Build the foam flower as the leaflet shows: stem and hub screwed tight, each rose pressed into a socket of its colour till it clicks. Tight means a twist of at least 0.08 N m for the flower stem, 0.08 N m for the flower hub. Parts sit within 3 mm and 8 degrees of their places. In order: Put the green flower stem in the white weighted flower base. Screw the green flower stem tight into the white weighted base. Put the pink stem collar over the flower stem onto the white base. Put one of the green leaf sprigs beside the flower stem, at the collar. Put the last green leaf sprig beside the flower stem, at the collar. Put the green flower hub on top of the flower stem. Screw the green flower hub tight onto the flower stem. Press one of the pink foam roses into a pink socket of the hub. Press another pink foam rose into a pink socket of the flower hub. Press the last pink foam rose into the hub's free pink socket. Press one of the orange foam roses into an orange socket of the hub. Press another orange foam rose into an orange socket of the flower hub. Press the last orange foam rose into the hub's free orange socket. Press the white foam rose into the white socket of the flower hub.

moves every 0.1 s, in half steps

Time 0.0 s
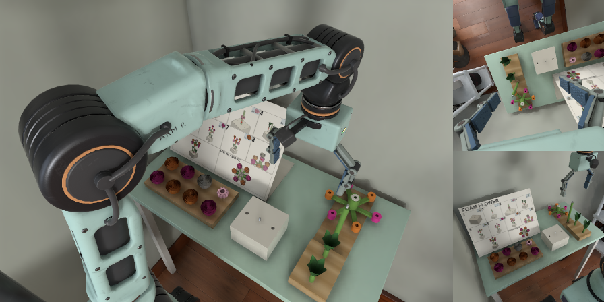C547 R539629352500600500419500558138e468549300

hold
B498498500
B493492500
B485483500
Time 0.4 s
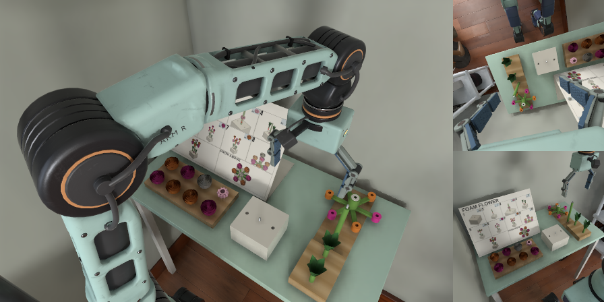C547 R540629349500600500419500558138e469549298

B479476500
B475471500
B473469500
B473470500
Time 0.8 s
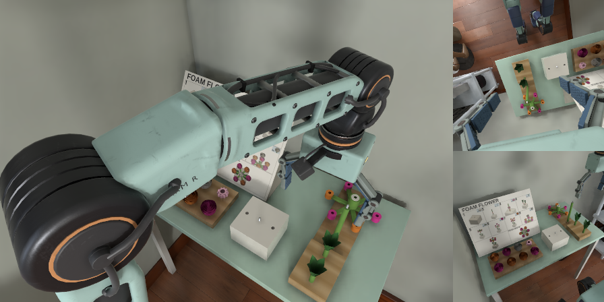C547 R543629332500600500419500558138e472549283

B476474500
B482480500
B488487500
B495494500
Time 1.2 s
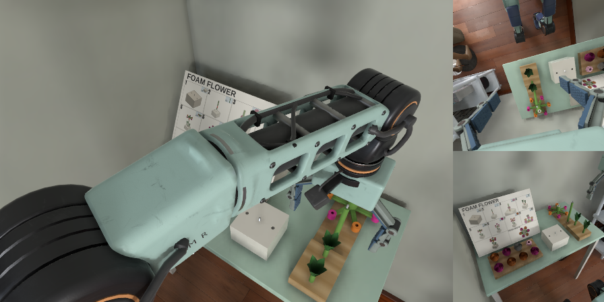C547 R546629322500600500419500558138e475549271

hold
hold
hold
hold
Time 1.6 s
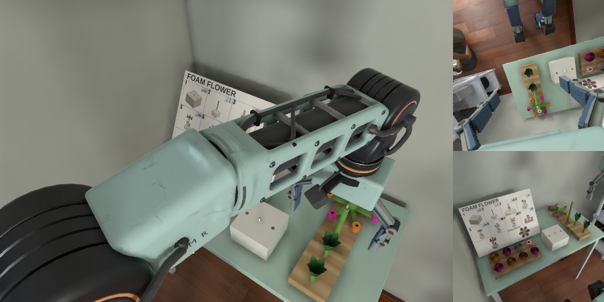C547 R546629322500600500419500558138e475549271

R509494511500484500483
R522490527500466500460
R539502550500448500460
R550518568500434500460
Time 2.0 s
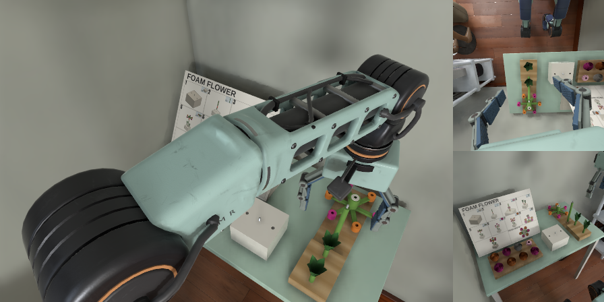C547 R552629330500600500405500531109e480551275

R559536579500424500460
R560548583500420500460
R560562583501420499460
R554568575501424499473
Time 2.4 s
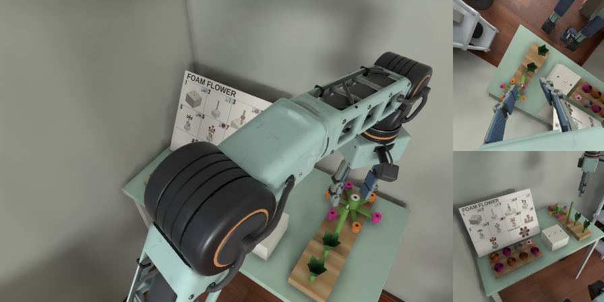C547 R564640348499600499404499473051e497559289

R543566554501434499500
R528562535503448497500
R514548515503470497500
R504534504501488499500
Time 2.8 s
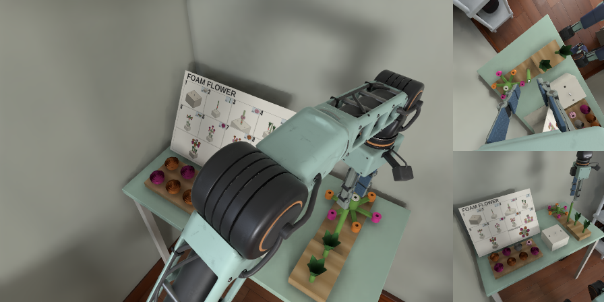C547 R569651355500600499417499444046e506566295

R500516500
R500506500
hold
R500500500
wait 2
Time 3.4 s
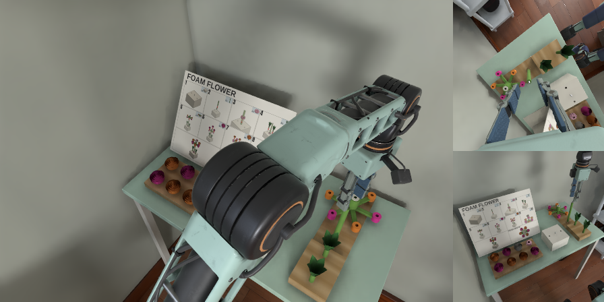C547 R569654355500600500418500443046e506566295

hold
R499520499500500500491
R497540500500500500485
R497562500
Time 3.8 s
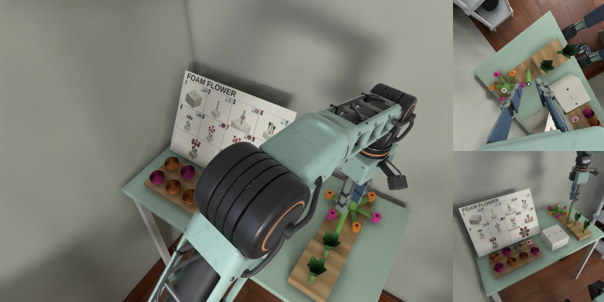C547 R569658355500600500418500443037e507566296

R500572500500500500491
R500570500
R500556500
R499540499
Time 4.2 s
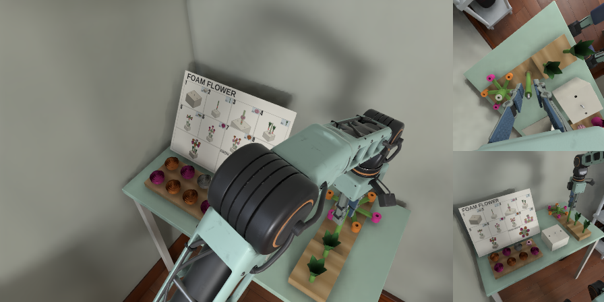C547 R569673355500600500418500443028e510569298

R500526500501500499472
R500512500
hold
hold
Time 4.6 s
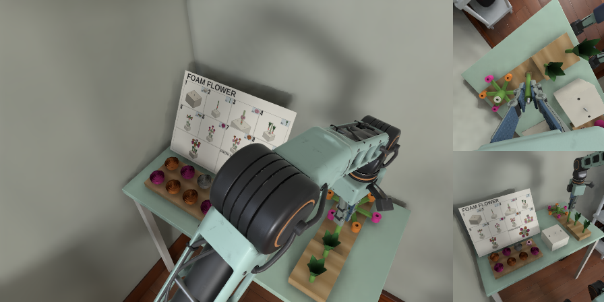C547 R569676355500600500418500443013e510570298

R500500500
hold
R500496500
R500480500
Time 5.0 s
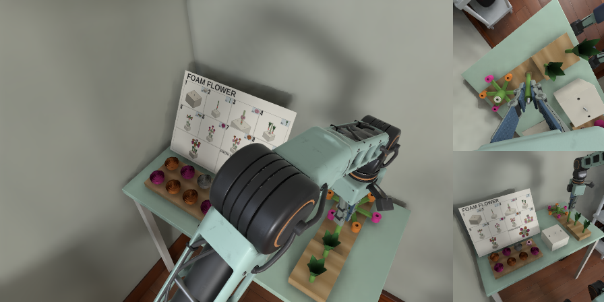C547 R569675355500600500418500443012e510570298

R497458500500498500500
R482442503500484500500
R461438505499466501500
R430442510499448501500
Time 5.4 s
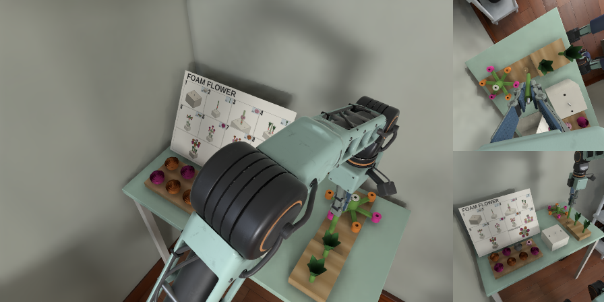C547 R563663355500600500429500430012e506566295

R406450516499436501500
R393456518500432500500
R392462519499432501500
R392466517499432501500
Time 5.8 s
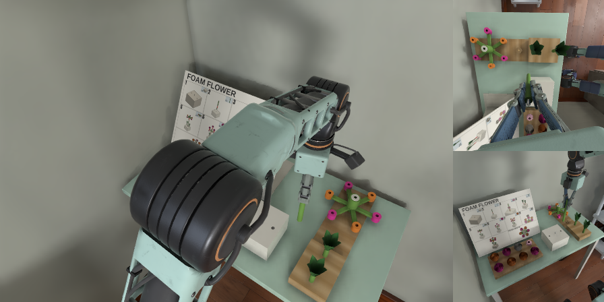C547 R540654359501600500473500404012e495558289

R392470517500430503500
R399478515500436503500
R416488514499444501500
R443504511499460501500
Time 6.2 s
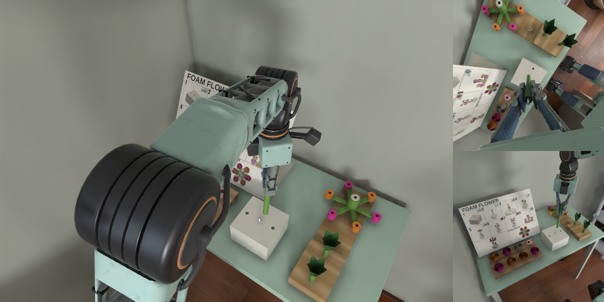C547 R519650363501600500518500402012e486554285

R468516506500480503500
R486524504500492503500
R496520502
R500512500
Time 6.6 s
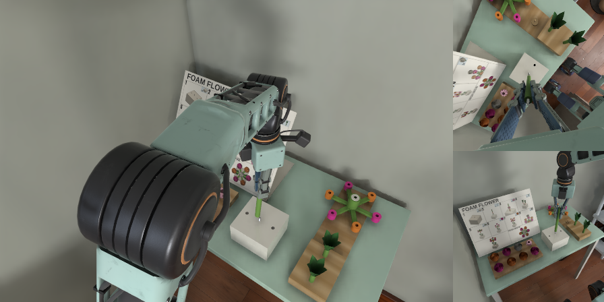C547 R516654363499600500524500403012e486554286

hold
hold
R500500500
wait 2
R501502499
R507504498
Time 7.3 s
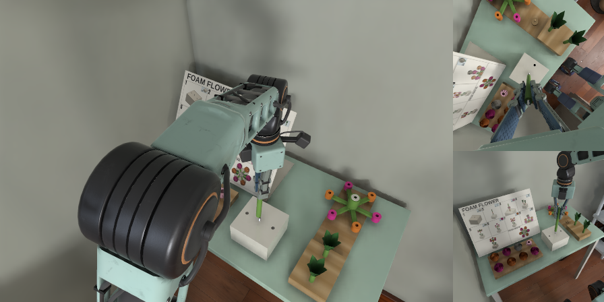C547 R517655363500600500524500403012e486554286

R510506498
R507506501
R501510501
R500512500
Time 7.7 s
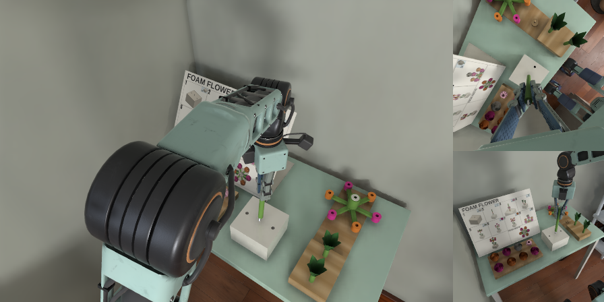C547 R518656363499600500523500403012e487555287

R500512500
R500510500
R500512500
R500500500
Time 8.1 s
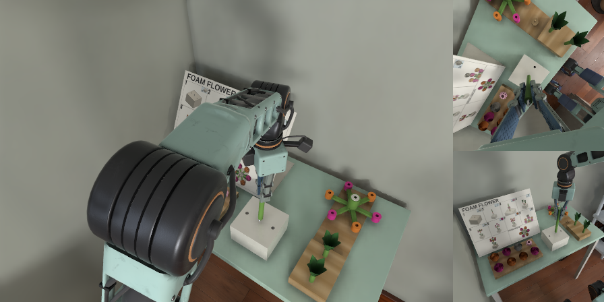C547 R518658363500600500524500403012e487555287

hold
hold
hold
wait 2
R500500500500530500500
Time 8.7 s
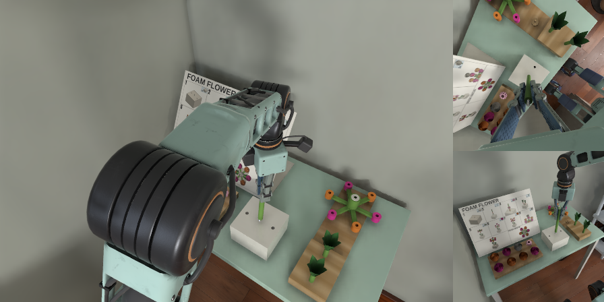C547 R518657363500600500524500403012e487555287

R500500500500562500500
R499500501501584499500
R500500500501598499500
R501500501500602500500
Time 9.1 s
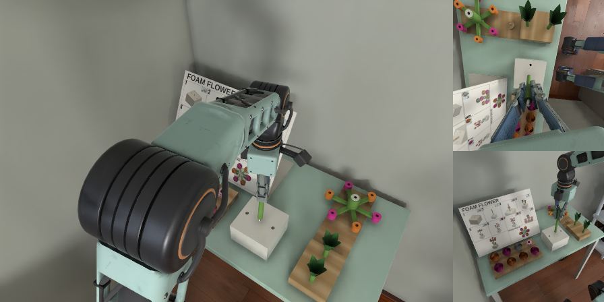C547 R518658363500600500466500406012e485555288

R501500501500602500500
R500500500500604500500
R500500500500604500500
R500500500500604500500
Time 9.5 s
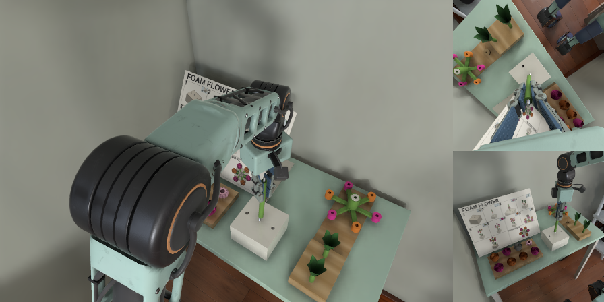C547 R518657363500600500414500448012e483555289

R499500501500604500500
R499500501500602500500
R500500500500602500500
R501500499500604500500
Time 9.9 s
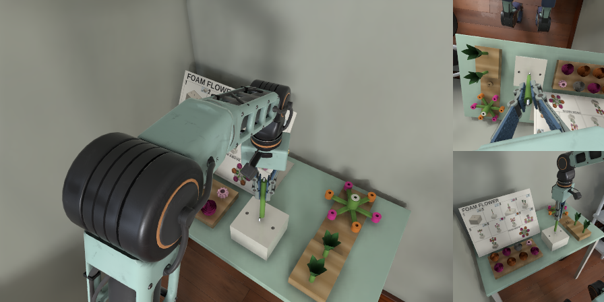C547 R518657362500600500405500532012e481554290

R500500500500604500500
R500500500500602500500
R500500500500602500500
R500500500500604500500
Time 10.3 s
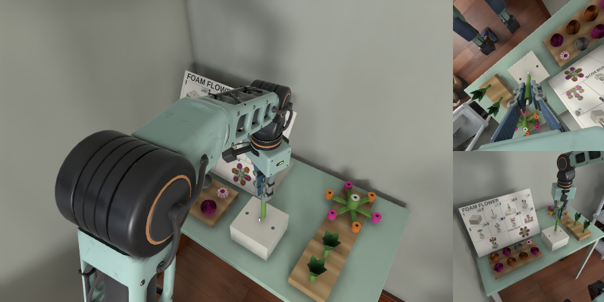C547 R518657362500600500447500585012e480554291

R500500500500604500500
R500500500500604500500
R500500500500602500500
R500500500500602500500
